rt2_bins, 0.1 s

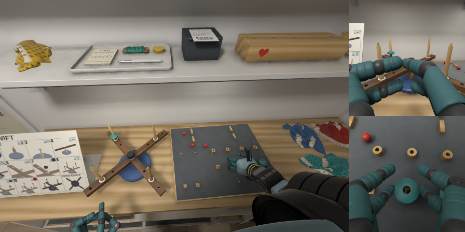R 317 -446 66, 71 -17 -68, -24 -97 0, 30, tips 19 -24 131, 19 23 131, -19 25 132, -19 -26 132. L 319 134 193, 89 -43 16, -43 -90 0, 0, tips 1 0 133, 19 -13 105, -19 -13 106, -19 13 105. Base. Head -24 46. Camera 123 -34 726, 64 -28 -72, -41 -91 0

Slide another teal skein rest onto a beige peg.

0 135 136 135 128 128 133 185 128 128 128 128 128 128 128 128 128 128 129 128 128 128 128 128 128 128 254 128 128 128 128 128 128 128 128 128 128 128 128 128 128 128 128 128
